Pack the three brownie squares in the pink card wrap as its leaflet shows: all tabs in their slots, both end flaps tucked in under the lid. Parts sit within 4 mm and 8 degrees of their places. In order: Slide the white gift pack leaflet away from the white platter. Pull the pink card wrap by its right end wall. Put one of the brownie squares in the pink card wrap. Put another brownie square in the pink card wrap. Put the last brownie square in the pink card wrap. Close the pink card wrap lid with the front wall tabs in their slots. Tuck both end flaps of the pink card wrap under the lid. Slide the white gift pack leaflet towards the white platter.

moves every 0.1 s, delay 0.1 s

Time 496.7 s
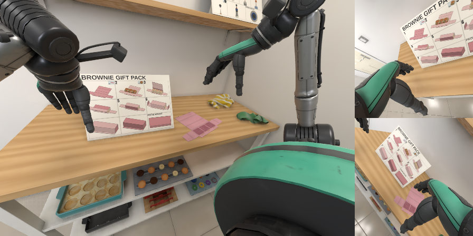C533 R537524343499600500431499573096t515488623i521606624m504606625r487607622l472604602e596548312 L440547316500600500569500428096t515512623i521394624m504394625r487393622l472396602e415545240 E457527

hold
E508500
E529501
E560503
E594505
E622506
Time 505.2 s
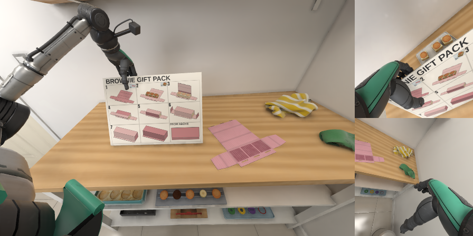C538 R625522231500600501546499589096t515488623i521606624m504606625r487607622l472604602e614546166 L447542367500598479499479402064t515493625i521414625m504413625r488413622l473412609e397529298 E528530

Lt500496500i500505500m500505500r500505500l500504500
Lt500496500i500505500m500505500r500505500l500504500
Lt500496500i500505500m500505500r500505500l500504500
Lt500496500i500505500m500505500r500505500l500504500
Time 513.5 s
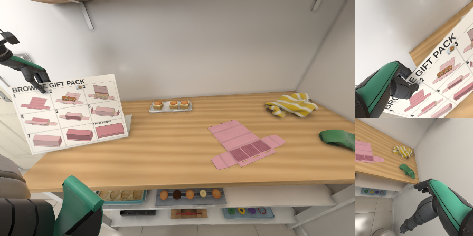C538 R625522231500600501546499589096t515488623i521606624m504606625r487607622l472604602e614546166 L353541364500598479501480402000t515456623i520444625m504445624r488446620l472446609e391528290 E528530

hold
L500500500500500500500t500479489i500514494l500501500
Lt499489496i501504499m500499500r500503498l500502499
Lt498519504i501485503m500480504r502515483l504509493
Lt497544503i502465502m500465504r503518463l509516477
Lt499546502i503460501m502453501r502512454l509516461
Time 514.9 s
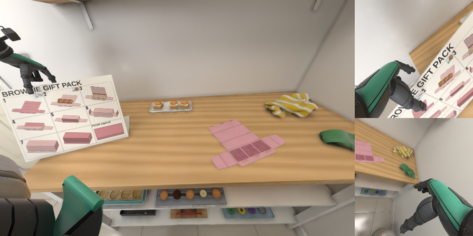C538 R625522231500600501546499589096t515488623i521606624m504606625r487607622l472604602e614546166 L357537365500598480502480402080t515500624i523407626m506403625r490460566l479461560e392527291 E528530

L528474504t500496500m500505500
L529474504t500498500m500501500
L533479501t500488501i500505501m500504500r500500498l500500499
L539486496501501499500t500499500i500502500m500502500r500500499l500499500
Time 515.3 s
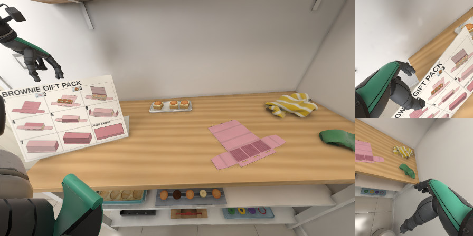C538 R625522231500600501546499589096t515488623i521606624m504606625r487607622l472604602e614546166 L370527367500598480502480402073t515496625i523408626m506408625r490460566l479461559e394525294 E528530

L544493490t500494500i500503500m500503500l500500499
L548498486501502499500t500504499i500500499m500499500r500500501l500500501
L551501484502502499500
L552502483502502499500m500499500
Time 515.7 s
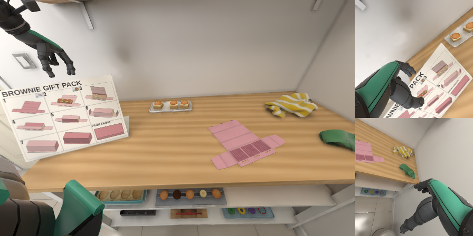C538 R625522231500600501546499589096t515488623i521606624m504606625r487607622l472604602e614546166 L387525363499598482499482402068t515494624i523411625m506410625r490460566l478461559e390529289 E528530

L552501483501503499500
L552501484501503498500
L553502486501502498500
L553504489501502498500
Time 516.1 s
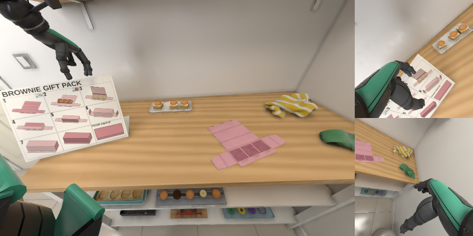C538 R625522231500600501546499589096t515488623i521606624m504606625r487607622l472604602e614546166 L413526356499599485496485401071t515496624i523411625m506410625r490460566l478461560e386531283 E528530

L553506493501502499500
L553509497502503499500
L553513502502503499500
L551516508502502499500
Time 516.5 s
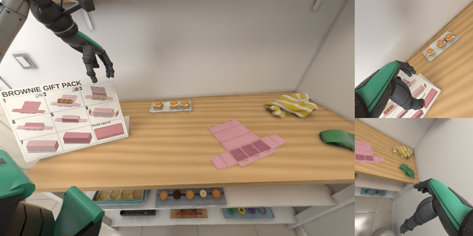C538 R625522231500600501546499589096t515488623i521606624m504606625r487607622l472604602e614546166 L435530355499599488492488401071t515496624i523411625m506410625r490460566l478461560e389531288 E528530

L549519513501502499500e515498518
Re500499499 L547520515501502499500e515497519
L546521516502502499500
L546522517503502499500
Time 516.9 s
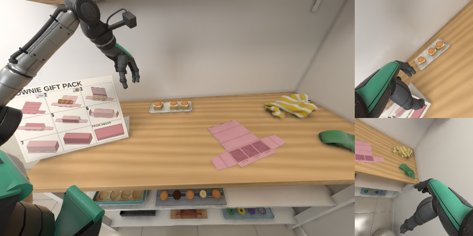C538 R625523231500600501546500589096t515488623i521606624m504606625r487607622l472604602e614546166 L456538361499599490489489401071t515496624i523411625m506410625r490460566l478461560e396530297 E528530

L546521518502502499500
L546522518502502500500
L544523520503502500500
L542525523503502499500
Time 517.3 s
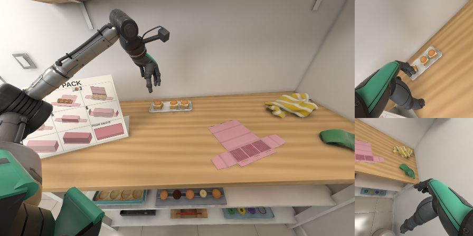C538 R625522231500600501546499589096t515488623i521606624m504606625r487607622l472604602e614545166 L475548370499600492486492401071t515496624i523411625m506410625r490460566l478461560e407531307 E528530

L538526526502503499500
L534528529502503500500e527504516
L529530532503502500500
L525531535503502499500
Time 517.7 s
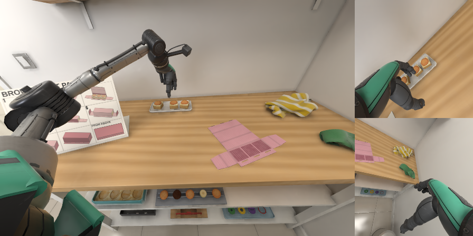C538 R625522231500600501546499589096t515488623i521606624m504606625r487607622l472604602e614545166 L490559382499600495482494402071t515496624i523411625m506410625r490460566l478461560e419533314 E528530

L520532538503502499500
L517532539503502500500
L515532539503502500500
L514531537503502500500
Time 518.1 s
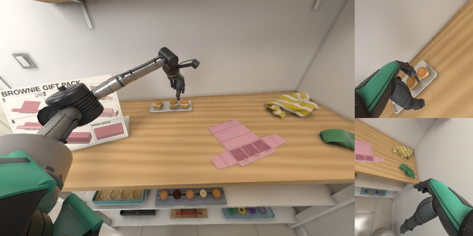C538 R625522231500600501546499589096t515488623i521606624m504606625r487607622l472604602e614545166 L499573399500600497479497402071t515496624i523411625m506410625r490460566l478461560e432538319 E528530

L511526532503501500500
L508521526503501500500
L504513517
L501505508
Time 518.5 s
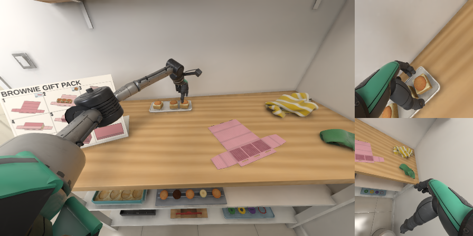C538 R625522231500600501546499589096t515488623i521606624m504606625r487607622l472604602e614545165 L503582410500600499477499403071t515496624i523411625m506410625r490460566l478461560e443541321 E528530

hold
hold
hold
L499500500
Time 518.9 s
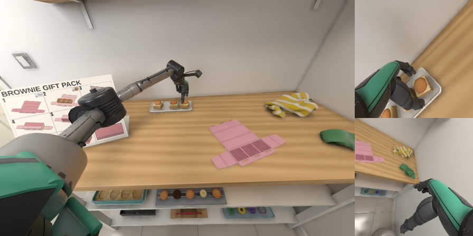C538 R625522231500600501546499589096t515488623i521606624m504606625r487607622l472604602e614545166 L503582410500600500477500403071t515496624i523411625m506410625r490460566l478461560e444541321 E528530

hold
R500500500
R500501502
R501502504501499501500
R502504506501498502500
R503506507501497503500e501505504
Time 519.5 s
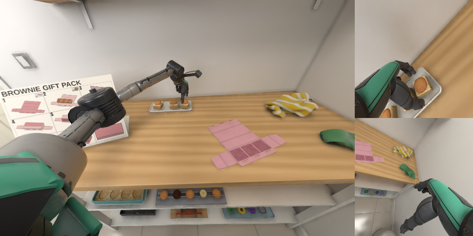C538 R625523232499600501545499589096t515488623i521606624m504606625r487607622l472604602e614546166 L503582410500600500477500403071t515496624i523411625m506410625r490460566l478461560e444541321 E528530

R503507510502497504500e502507507
R503507513503496504500e502507507
R504510515503496504500e501507505
R504511517503495505500e501508506
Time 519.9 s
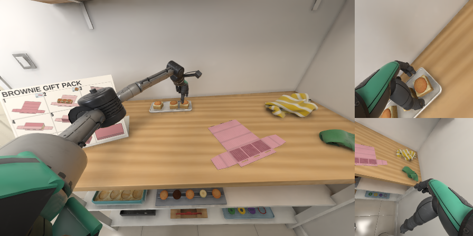C538 R626526237493600504540499592096t515488623i521606624m504606625r487607622l472604602e615549168 L503583410500600500477500403071t515496624i523411625m506410625r490460566l478461560e444541321 E528530

R503512520503495506500e502509508
R502513522504494506500e502509510
R501515525504494506500e502511511
R500515528504493506500e502510512
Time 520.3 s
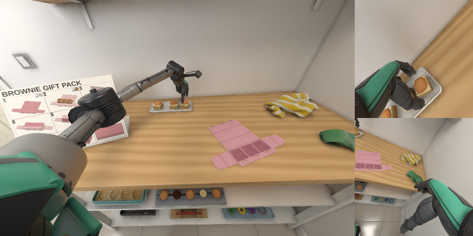C538 R627532247484598507532498595096t515488623i521606624m504606625r487607622l472604602e616552172 L503583410500600500477500403071t515496624i523411625m506410625r490460566l478461560e444541321 E528530

R498516531505492506500e503510515
R496516534505492506500e503511516
R494517536505492506500e503511518
R491517539505492506500e503509520
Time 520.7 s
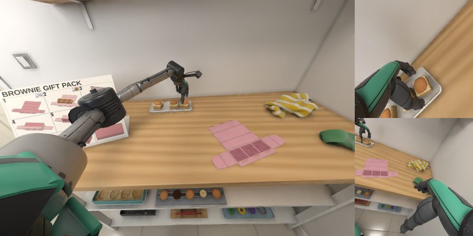C538 R626538259475596510523496597096t515488623i521606624m504606625r487607622l472604602e617555177 L503583410500600500477500403071t515496624i523411625m506410625r490460566l478461560e444541321 E528530

R488518541505491506500e503509521
R485517542505491506500e503507523
R482517543504491505500e503506524
R479517544504491504500e502504525
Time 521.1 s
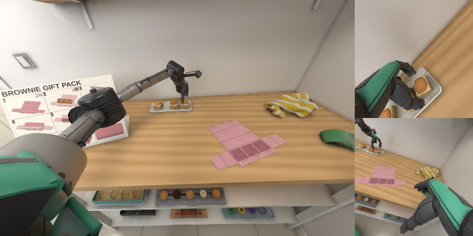C538 R619546278464593511508491599096t515488623i521606624m504606625r487607622l472604602e618558188 L503583410500600500477500403071t515496624i523411625m506410625r490460566l478461560e443541321 E528530

R477517544504491503500e502502525
R475516542503491502500e502499524
R473518541503492501500e502497524
R471518540503492500500e501495523
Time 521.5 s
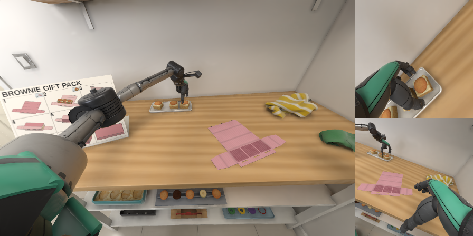C538 R608554297459591509494488599096t515488623i521606624m504606625r487607622l472604602e619558200 L503583410500600500477500403071t515496624i523411625m506410625r490460566l478461560e444541321 E528530

R471518537502492498500e501492523
R472518534501493497500e501490523
R473519532501494497500e501489522
R476519529501494496500e500488520
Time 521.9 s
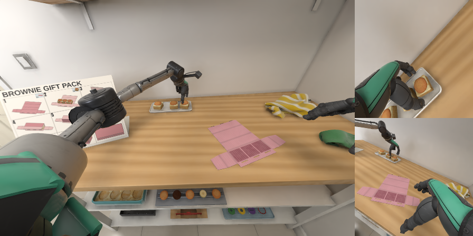C538 R598561311461592506484487598096t515488623i521606624m504606625r487607622l472604602e619556208 L503583411500600500477500403071t515496624i523411625m506410625r490460566l478461560e444541321 E528530

R479519526501494494500e500486519
R481519523501495493500e499485518
R485520520500496493500e499485516
R489519517501497493500e499484514
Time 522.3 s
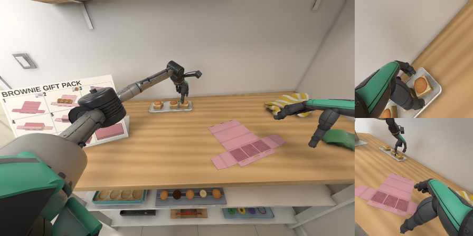C538 R587571323469595502473489596096t515488623i521606624m504606625r487607622l472604602e619548219 L503583411500600500477500403071t515496624i523411625m506410625r490460566l478461560e444541321 E528530

R493519515500497492500e499484512
R496516513500497492500e498484512
R500516511500498492500e498485510
R503514509501499492500e498485508
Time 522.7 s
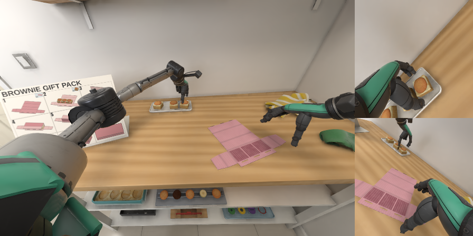C538 R585579329480598501467492594096t515488623i521606624m504606625r487607622l472604602e618541224 L503583410500600500477500403071t515496624i523411625m506410625r490460566l478461560e444541321 E528530

R504512507501499492500e498486507
R506510506500499492500e498487506
R507510505500499493500e498489506
R507507504500500494500e498490505
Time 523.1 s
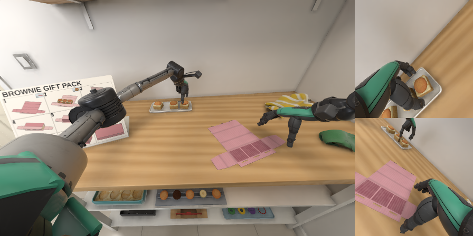C538 R588584332491600501465496594096t515488623i521606624m504606625r487607622l472604602e617536228 L503583410500600500477500403071t515496624i523411625m506410625r490460566l478461560e444541321 E528530

R507505503501500495500e499491502
R506504501501500496500e499492503
R505503501500500497500
R503501501500500498500
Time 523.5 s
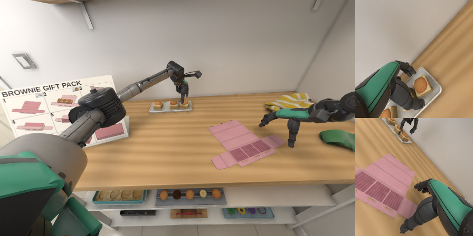C538 R591587334498600502465498594096t515488623i521606624m504606625r487607622l472604602e616533229 L503583411500600500477500403071t515496624i523411625m506410625r490460566l478461560e444541321 E528530

hold
hold
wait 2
R500500500m500499500
R501507501t500506501i500494501m500494500r500494500l500496502
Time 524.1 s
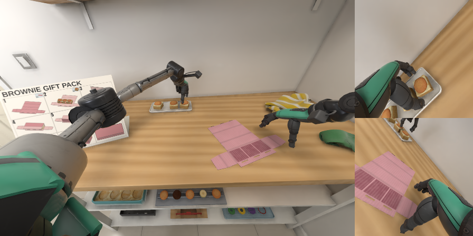C538 R591587334499600502465498594096t515488623i521606624m504606625r487607622l472604602e616533229 L503583411500600500477500403071t515496624i523411625m506410625r490460566l478461560e444541321 E528530

R502514502t500511501i500489501m500488500r500488500l500491504
R502517503t500511501i500488501m500488500r500488500
R502517503t500511500i500489500m500488500r500488500
R502515501t500511501i500495501m500498500r500494500l501495502
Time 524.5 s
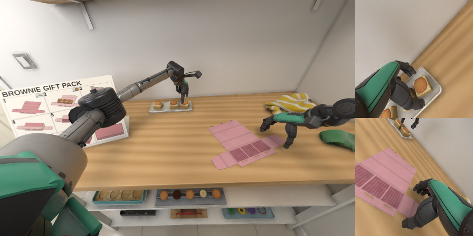C538 R592594335499600502465498593077t515500624i521592626m504593625r488593622l472596606e616536230 L503583411500600500477500403071t515496624i523411625m506410625r490460566l478461560e444541321 E528530

R500513500t500502500i500499500m500499500r500499500l501495503
R500511500t500505500i500499500m500498500r500499500
R500511500t501517499i500491500m500493500l500498501
R500507500t500500499i500500499m500498500r500498500
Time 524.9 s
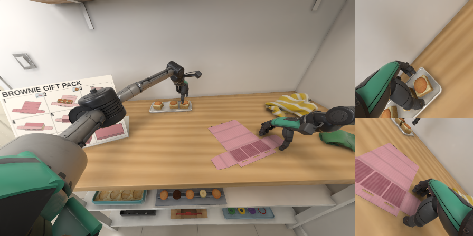C538 R593598335499600502465498594069t515505624i521588626m504589625r488590622l473591609e615538231 L503583411500600500477500403071t515496624i523411625m506410625r490460566l478461560e444541321 E528530

Rt500507500i500499500m500499500
Rt500497500i500504500m500501500
R500506500i500501500m500502500
Rt500503500i500498499m500498500r500497500l500495501
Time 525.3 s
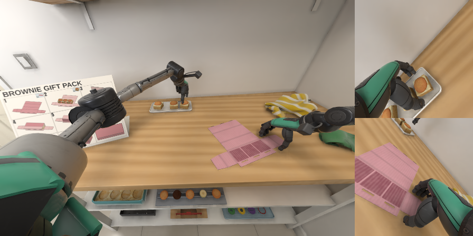C538 R593599336499600501465498594067t515505624i521589626m504587625r488589622l472591608e615538231 L503583411500600500477500403071t515496624i523411625m506410625r490460566l478461560e444541321 E528530

R500505499t500508500i500492499m500492500r500492500l500493501
R501503499t500502500i500498500m500497500r500494500l500495500
Rt500508500i500498500r500495500l500497500
R499503498t501514500i500497501m500498500r500496500l500497500
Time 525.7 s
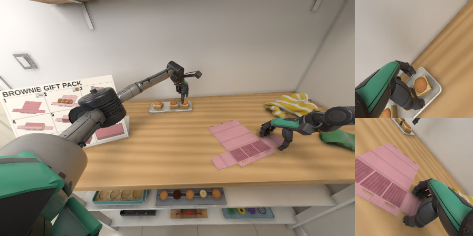C538 R593598336499600501465499594063t515506624i521584625m504584625r488583622l473584609e615538231 L503583411500600500477500403071t515496624i523411625m506410625r490460566l478461560e444541321 E528530

R492504493500503500500t500517499i500494500m500497500e503494494
R484504487500507500500t501516499
R478504482500509500500t503514499i500494500m500495500r500498500l500498500
R477504480500509500500t503509499i500493499m500494499r500498500
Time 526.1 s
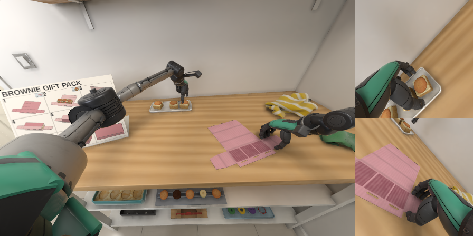C538 R587598331500600502472498596043t514522623i521579625m504581625r488579622l472581609e617534227 L503583410500600500477500403071t515496624i523411625m506410625r490460566l478461560e444541321 E528530

R476503480500509500500t502507499i500493499r500494500l500494500
R475504479499509500500t501506499
R475504480499510500500t502503500i500497500m500495500
R475504480499510501500t502501500i500498500m500496500
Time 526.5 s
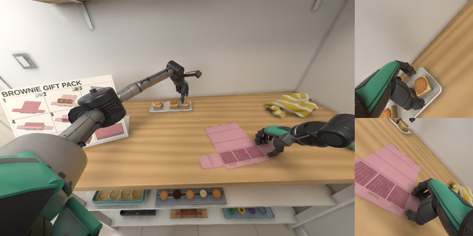C538 R577598323501600502486498599041t513522623i521577625m504580625r488574622l472576609e618533223 L503583410500600500477500403071t515496624i523411625m506410625r490460566l478461560e444541321 E528530

R475504480499509501500t502499500i500499500e501498497
R475504481499509500500t502498501i500501500m500497500
R477504483499508500500t501497501
R480503485499507500500t501497501m500498500
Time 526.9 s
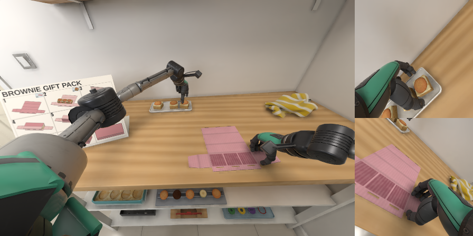C538 R568598316501600502499498600042t514521624i521577625m504579625r488574622l472575609e619532223 L503583411500600500477500403071t515496624i523411625m506410625r490460566l478461560e444541321 E528530

R487504490499505500500
Rt502496500i500501500
hold
Rm501499500
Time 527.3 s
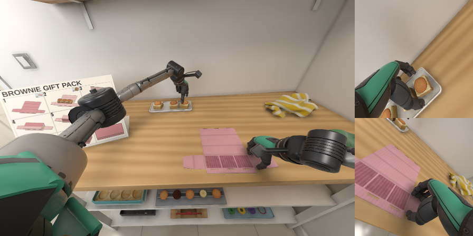C538 R565598313501600502503498600043t513520624i521578625m503579625r488574622l472575609e618533224 L503583410500600500477500403071t515496624i523411625m506410625r490460566l478461560e444541321 E528530

R499503498500500501500i500501500
Rt502494501i500503500m500502500r500504500l500504501
Rt501489501i500507500m500507500r500510500l501508501
Rt501486501i500510500m500510500r500514500l500514499
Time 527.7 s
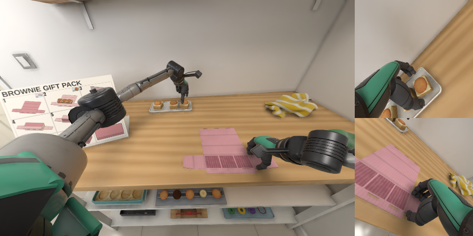C538 R565598313500600502503498600046t514519623i521581625m504580625r488577622l472580610e618533224 L503583410500600500477500403071t515496624i523411625m506410625r490460566l478461560e444541321 E528530

Rt501485501r500512500l501509499
Rt502485500
Rt502487500l500502500
Rt502488499l499502499
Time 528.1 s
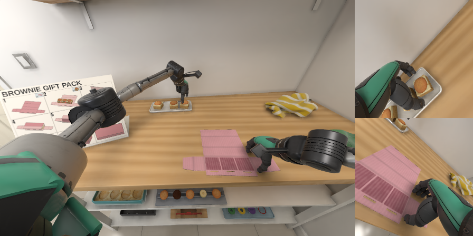C538 R564598313500600502503498600067t515506624i521588625m504588625r488589622l473589609e618533224 L503583410500600500477500403071t515496624i523411625m506410625r490460566l478461560e444541321 E528530

hold
Rt501494500
R500501499t500497500
R500494499t500499501
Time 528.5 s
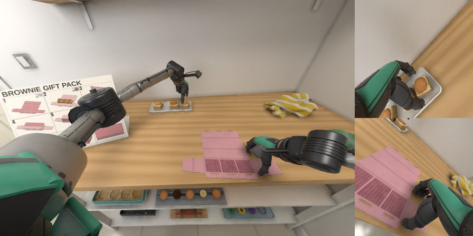C538 R564598313500600502503498600074t516499624i521588625m504588625r488589622l473588610e618533224 L503583410500600500477500403071t515496624i523411625m506410625r490460566l478461560e444541321 E528530

R500485499t500505501i500498501m500499501
R502478499t500514501i500494501m500497500
R505476498t500522500i500490500m500495500
R513477498499501500500t499499500i500502500m500501500e502488490
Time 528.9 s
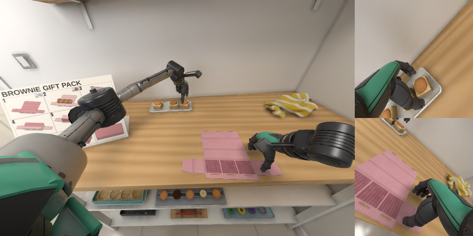C538 R565591313500600502503498600059t516511625i521583626m504586625r488589622l473588610e619530221 L503583410500600500477500403071t515496624i523411625m506410625r490460566l478461560e444541321 E528530

R522478497499502500500t499494499
R532480495499503500500
R538481493500504500500
R540481493500504500500
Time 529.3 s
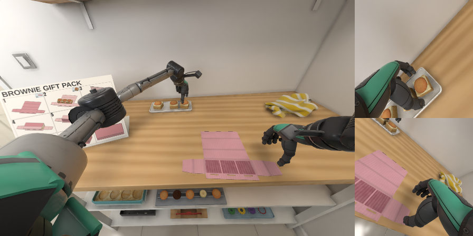C538 R578582311500600501507499600068t515505624i521588626m504588625r488589622l473588610e621527213 L503583410500600500477500403071t515496624i523411625m506410625r490460566l478461560e444541321 E528530

R540481494499504500500
R539482494499504500500
R536484494499503500500e501495483
R529486495499503500500
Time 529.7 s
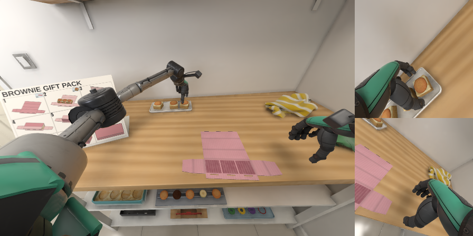C538 R595574308500600500513500599069t515505624i521588626m504588625r488589622l473588610e622527204 L503583411500600500477500403071t515496624i523411625m506410625r490460566l478461560e444541321 E528530

R522489497
R512495498
hold
hold
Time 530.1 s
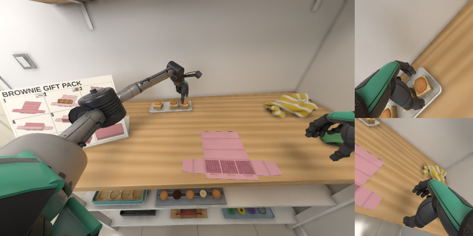C538 R601572308500600500514500599069t515505624i521588626m504588625r488589622l473588610e622526202 L503583411500600500477500403071t515496624i523411625m506410625r490460566l478461560e444541321 E528530

hold
L501505504
L502511507500501499500
L502517505
L500519502
